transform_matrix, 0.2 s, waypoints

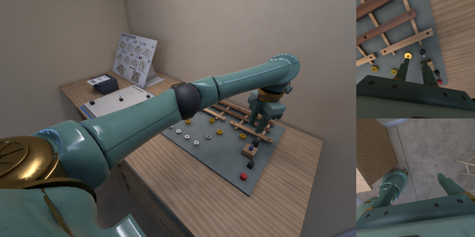R 380 -471 1098, 0 0 -100, 0 -100 0, 110. L 645 126 946, 0 0 -100, -57 -82 0, 34. Base. Camera 158 57 1310, 56 53 -63, 69 -73 0
right matrix: 1.000 0.000 0.001 0.380 0.000 -1.000 0.002 -0.471 0.001 -0.002 -1.000 1.098; gripper: 0.110
left matrix: 0.822 -0.570 -0.002 0.645 -0.570 -0.822 0.002 0.126 -0.003 -0.001 -1.000 0.946; gripper: 0.034
base: 0.000 0.000 0.000

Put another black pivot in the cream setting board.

right matrix: 1.000 0.000 0.001 0.381 0.000 -1.000 0.000 -0.470 0.001 0.000 -1.000 1.098
left matrix: 0.822 -0.570 -0.002 0.646 -0.570 -0.822 0.001 0.127 -0.002 0.001 -1.000 0.945
base: 0.000 -0.023 0.000
